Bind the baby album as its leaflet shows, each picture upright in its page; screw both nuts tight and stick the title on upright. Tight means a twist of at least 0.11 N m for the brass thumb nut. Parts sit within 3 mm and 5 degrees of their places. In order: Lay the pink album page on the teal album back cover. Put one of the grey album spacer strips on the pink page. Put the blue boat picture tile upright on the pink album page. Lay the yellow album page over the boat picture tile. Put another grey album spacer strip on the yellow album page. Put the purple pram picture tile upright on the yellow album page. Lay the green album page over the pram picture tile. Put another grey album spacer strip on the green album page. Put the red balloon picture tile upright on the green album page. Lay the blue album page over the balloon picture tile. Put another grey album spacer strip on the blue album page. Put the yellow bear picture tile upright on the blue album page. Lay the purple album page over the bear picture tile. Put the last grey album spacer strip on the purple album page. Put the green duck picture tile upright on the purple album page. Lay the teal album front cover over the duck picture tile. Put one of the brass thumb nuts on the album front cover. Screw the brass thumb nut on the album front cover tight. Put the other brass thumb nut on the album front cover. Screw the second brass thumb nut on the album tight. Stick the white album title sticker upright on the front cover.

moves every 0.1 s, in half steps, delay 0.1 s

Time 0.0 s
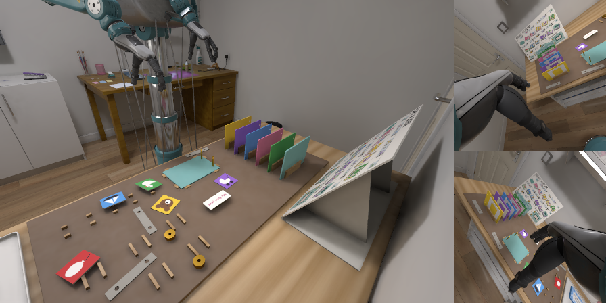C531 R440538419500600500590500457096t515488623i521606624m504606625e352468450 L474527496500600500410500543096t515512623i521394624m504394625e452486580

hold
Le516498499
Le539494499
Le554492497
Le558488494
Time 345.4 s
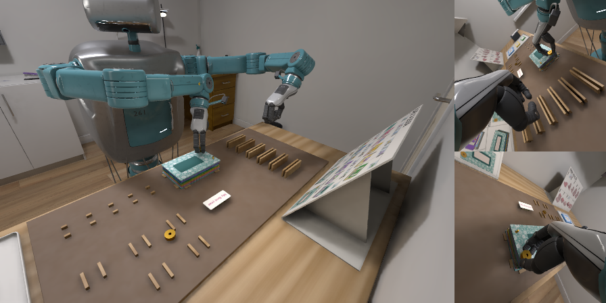C531 R482590411500600500486500401017t514530624i524560626m506563625e442531381 L544570423500600500570500572002t518465606i518441608m506456574e535531502

R500500500500558500500e511492526
R500500500500536500500
R500500500500514500500
hold
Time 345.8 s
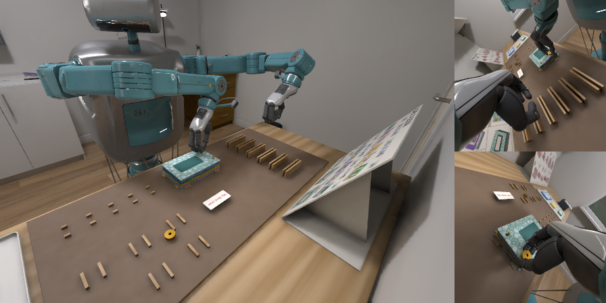C531 R482590411500600500450500414017t514530624i524561626m506563625e444529386 L544570424500600500570500572002t518465606i518441608m506456574e535531502

hold
hold
hold
R500500500500494500500t501506499i499496499m500497499
R500500500500486500500t500501500i500499500m500499500
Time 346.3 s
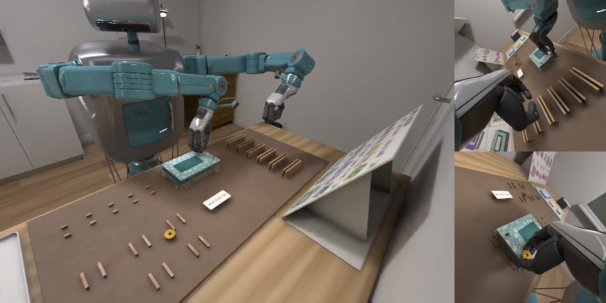C531 R482590411499600500449500414017t514530624i524561626m506563625e444529386 L544570423500600500570500572002t518465606i518441608m506456574e535531502

R500500500500474500500t500499500i500501500m500501500
R500500500500460500500t500499500i500502500m500502500
R500500500500432500500t500498500i500502500m500502500e485492472
R500500500502406499500t499498500i500503500m500503500e476498454
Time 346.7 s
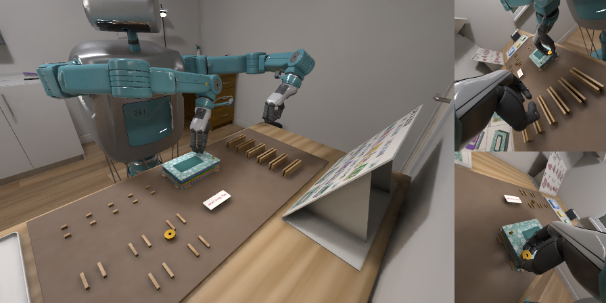C531 R482590411500600500472500404020t515528624i524562626m506564625e443528385 L544570424500600500570500572002t518465606i518441608m506456574e535531502

R500500500502396499500t499493500i500509500m500507500e467508440
R500500500500394500500t500494500m500506500e459508434
R500500500500394500500t500497500
R500500500500394500500t501500500
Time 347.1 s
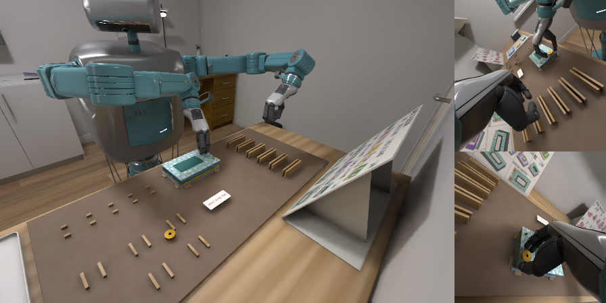C531 R482590411500600500547500412033t514522624i524570626m506570625e436528373 L544570423500600500570500572002t518465606i518441608m506456574e535531502

R499500498500394500500i500500499e430504426
R499500498501394502500
R499500498503394501500e421506438
R500500500503394501500
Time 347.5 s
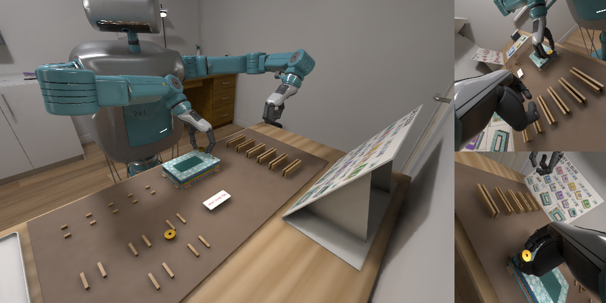C531 R482590411499600499596501472033t515523624i524571625m506571625e423528358 L544570423500600500570500572002t518465606i518441608m506456574e535531502

R499500498503402501500e440494464
R501502497503412501500
R503500498502418499500
R503500498502422499500
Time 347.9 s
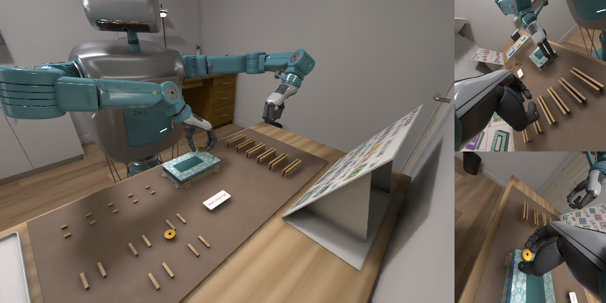C531 R481590411499600499591501541033t515523624i524571625m506571625e410527350 L544570424500600500570500572002t518465606i518441608m506456574e535531502

R503498498503422501500e505546497
R503498501501420502500e519584504
R500500500500424500500
R500500500502452499500
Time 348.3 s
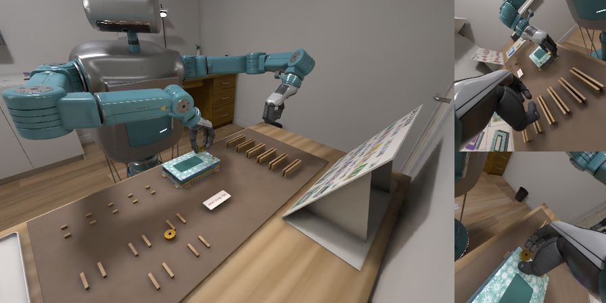C531 R482590411499600500560501580033t515523624i524571625m506571625e411537350 L544570423500600500570500572002t518465606i518441608m506456574e535531502

hold
hold
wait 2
Rt500503500i500498500m500496500
Rt500504500i500496500m500495500
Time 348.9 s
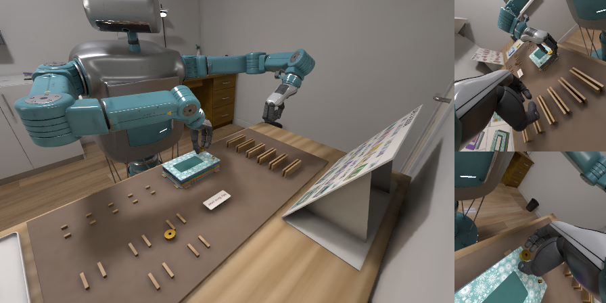C531 R482590411500600501542500591033t515523624i524571625m506571625e414541351 L544570424500600500570500572002t518465606i518441608m506456574e535531502

Rt500504500m500495500
Rt500504500i500496500m500495500
Rt500504500i500496500m500495500
Rm500495500
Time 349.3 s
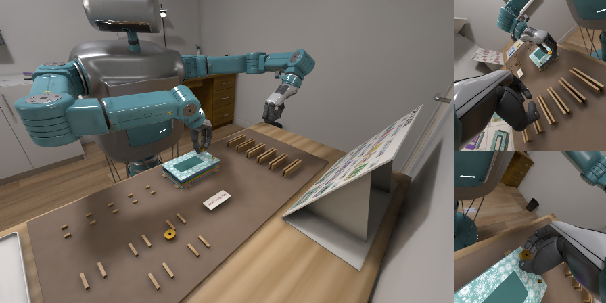C531 R482590411500600500542500591024t515527624i524567625m506566625e414541351 L544570423500600500570500572002t518465606i518441608m506456574e535531502

Rt500499500i500496500m500495500
Ri500496500m500499499
R500502500500502500500i500496500m500500499
R499502498500512500500t500503500i500501500m500497499
R499502498500526500500t500507499i499499499m500495499
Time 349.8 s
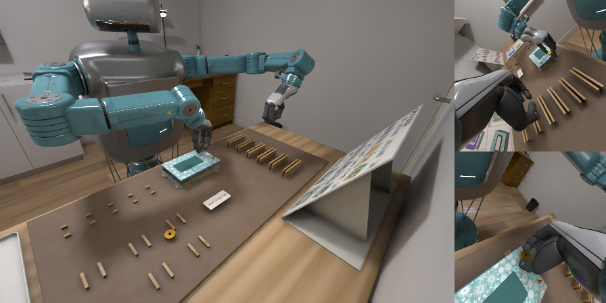C531 R482590411500600500542500591020t515527624i524562625m506562625e414541351 L544570424500600500570500572002t518465606i518441608m506456574e535531502

R499502498498552501500
R500502500498572501500
R498500501500580500500t501505499i500497500e483486492
R498500501500584500500t501506498i500497499e493528497
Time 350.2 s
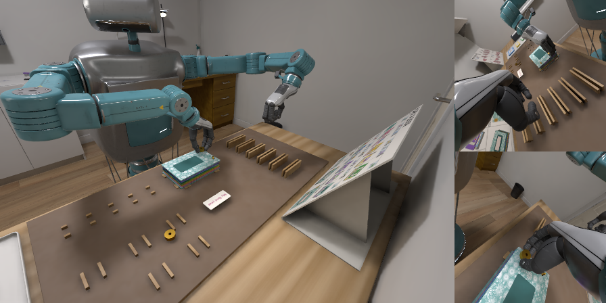C531 R482590411499600500571501570018t515529624i524563625m506561625e410536349 L544570424500600500570500572002t518465606i518441608m506456574e535531502

R500502500500588500500t502508498i500496499m500495498
R500502500499598498500t502508498i499496499
R500500500499604498500t502509498i499496499m500494498
R501500502500608500500
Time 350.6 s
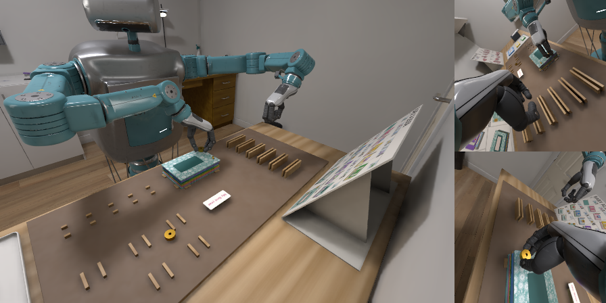C531 R482590411499600500599501513017t514530624i524563625m507560625e412540350 L544570423500600500570500572002t518465606i518441608m506456574e535531502

R501500502500608500500e582496559
R501500502498608501500t503510498e583482568
R499500503498608501500e578454576
R501500502498608501500e570456579
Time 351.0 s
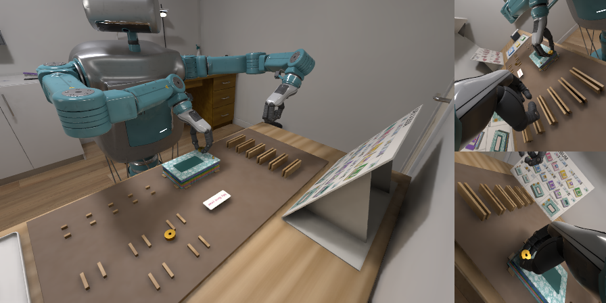C531 R482590411500600501579501438017t514529624i524562625m507560625e427540361 L544570423500600500570500572002t518465606i518441608m506456574e535531502

R501500502498608501500e559486576
R501500502498608501500e549488571
R501500502498608501500e540472567
R501500502498608501500e533468564
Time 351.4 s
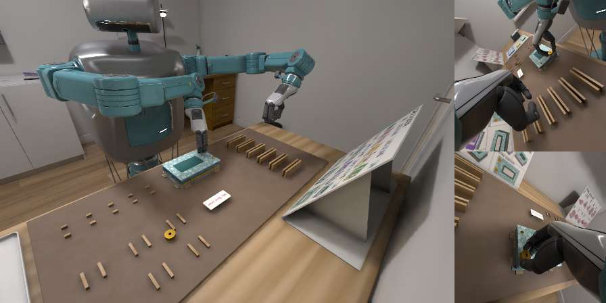C531 R481590411500600501511501401017t514529624i524562625m507560625e439534376 L544570423500600500570500572002t518465606i518441608m506456574e535531502

R501500502499596503500e522476550
R501500502501556502500
R503500501
hold
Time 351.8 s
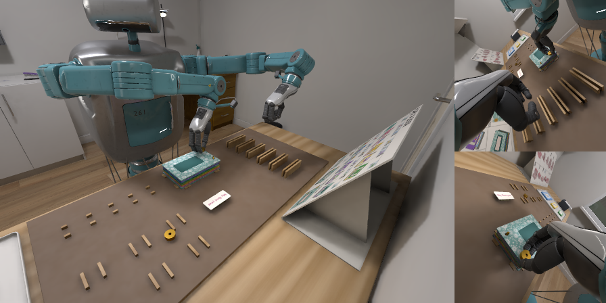C531 R481590411500600500450500414017t514529624i524562625m507560626e444529386 L544570424500600500570500572002t518465606i518441608m506456574e535531502

R503500501500500500500t505510497m499495497
hold
hold
R503500501501494502500t503506499i500498500m500496499
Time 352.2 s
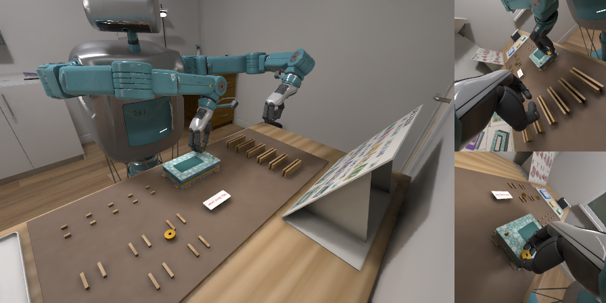C531 R482590411500600500449500414016t515530624i524562625m506560625e444529386 L544570424500600500570500572002t518465606i518441608m506456574e535531502

R503500501501488502500t500501500i500499500m500499500
R503500501500474500500t499499500i500501500m500501500
R502500499502458499500t499498500m500501500
R500500500503434501500t500498500i500502500m501502500e485494472
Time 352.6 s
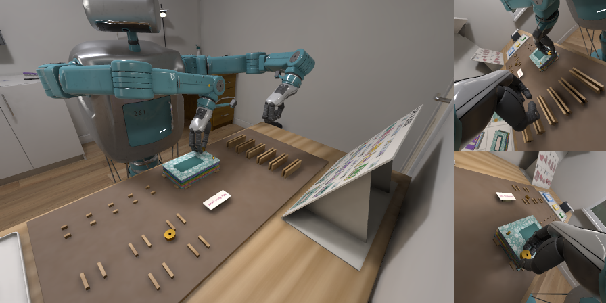C531 R482590411500600499458499409018t515529624i524563625m506561626e444528386 L544570424500600500570500572002t518465606i518441608m506456574e535531502

R500500500501412502500t500497500i500503500m501503500
R501500502501402502500t500494500i500507500m501510500e473508449
R500500500501402502500t501495500i500505500m500510499e465516440
R500502500500402500500t501497500i500504500m500507500
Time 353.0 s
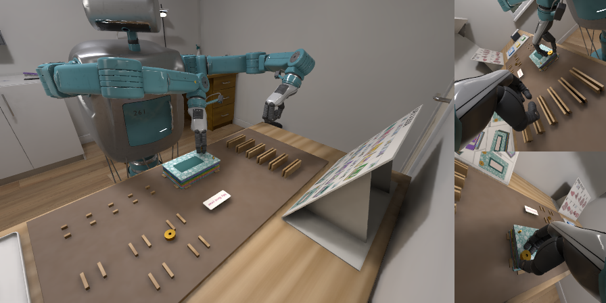C531 R482590411500600500515500401026t514525624i524567625m507565626e439527377 L544570424500600500570500572002t518465606i518441608m506456574e535531502

R500500500500402500500m500502500
R498500501500402500500m500499500e438500431
R499500498502402499500
R499500498503400501500
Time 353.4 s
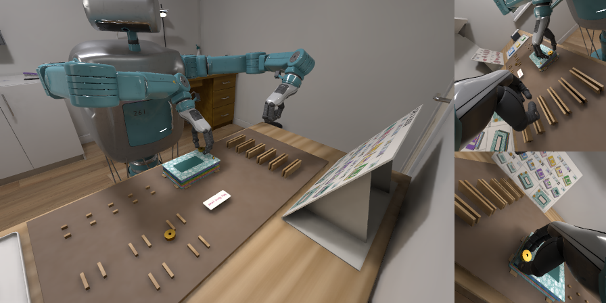C531 R482590411500600499578500437034t515522624i524571625m507572625e429528364 L544570424500600500570500572002t518465606i518441608m506456574e535531502

R499502498501400502500
R500502500501402502500e438496458
R502500499503404501500
R502498499503412501500
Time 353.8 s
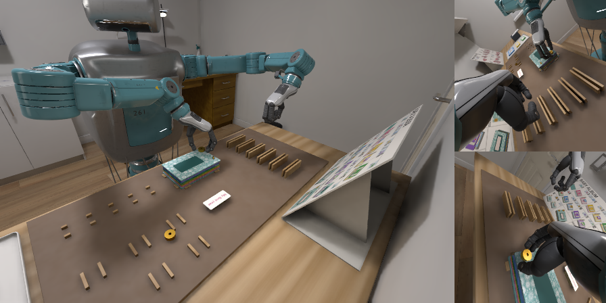C531 R481590411499600499600501506034t515522624i524571625m507571625e414528352 L544570423500600500570500572002t518465606i518441608m506456574e535531502

R502498499503420501500
R502500499502424499500
R503500498502426499500
R502500499502448499500
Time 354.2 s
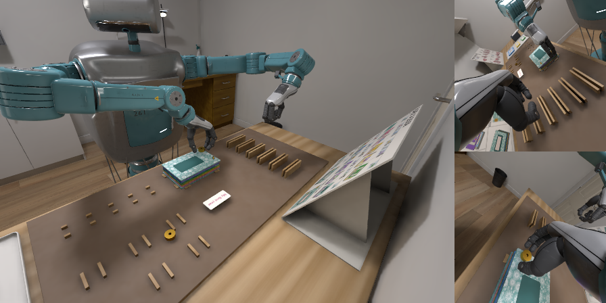C531 R482590411500600499578501563034t515522624i524571625m507571625e410529349 L544570424500600500570500572002t518465606i518441608m506456574e535531502

R500500500502476499500
hold
R500500500
hold
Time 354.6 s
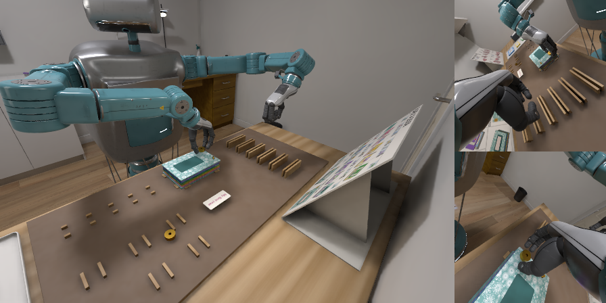C531 R482590411500600501561499579034t515522624i524571625m507571625e411533349 L544570424500600500570500572002t518465606i518441608m506456574e535531502

hold
Rt500504500i500497500m500496500
Rt500505500i500495500m500495500
Rm500495500
Rt500504500i500495500m500495500
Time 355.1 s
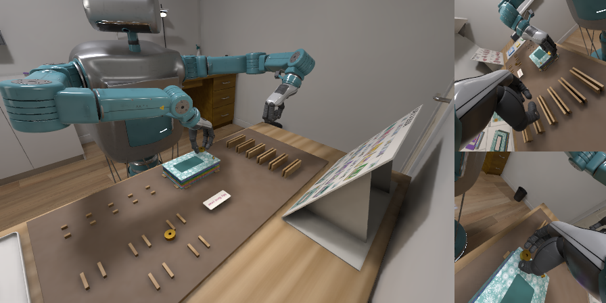C531 R482590411500600500561500579027t515526624i524567625m507568625e411533349 L544570423500600500570500572002t518465606i518441608m506456574e535531502

Rt500504500i500495500m500495500
Rt500504500i500495500m500495500
Rt500499500i500495500m500495500
Rt500501500i500499500m500499500
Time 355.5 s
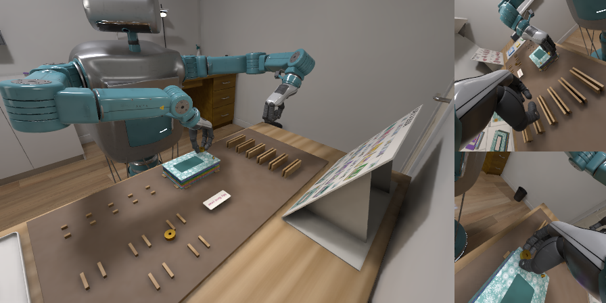C531 R482590411500600500561500579019t515528625i524562626m507562626e411533349 L544570423500600500570500572002t518465606i518441608m506456574e535531502

Rt501510497i499496498m500496498
Rt502520494i498493497m499493496
Rt502524492i498490496m499490495
hold
R500500500500504500500
R500500500500514500500
R500500500498526501500e496474500
